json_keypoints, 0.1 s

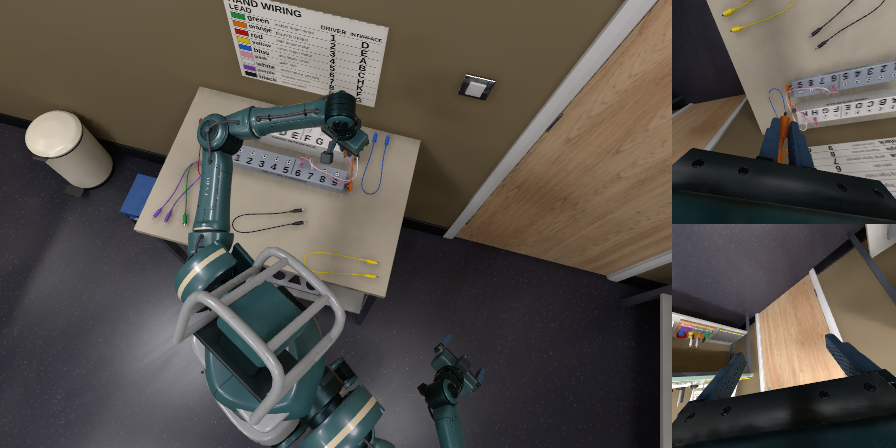R 410 -329 99, 71 0 -71, 0 100 0, 110. L 496 251 362, 17 2 -98, -13 99 0, 12. Base. Camera 63 -134 1344, 26 24 -93, 74 -68 3
{"right": {"points": [325.0, -329.5, 183.3, 410.2, -394.2, 98.6, 409.7, -264.2, 98.5]}, "left": {"points": [475.0, 249.1, 480.2, 493.7, 267.6, 362.0, 497.9, 235.4, 362.1]}, "base": [0.0, 0.0, 0.000]}

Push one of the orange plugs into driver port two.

{"left": {"points": [471.6, 248.0, 496.3, 495.4, 260.8, 378.9, 498.0, 240.9, 379.0]}, "base": [-0.1, 0.2, 0.000]}
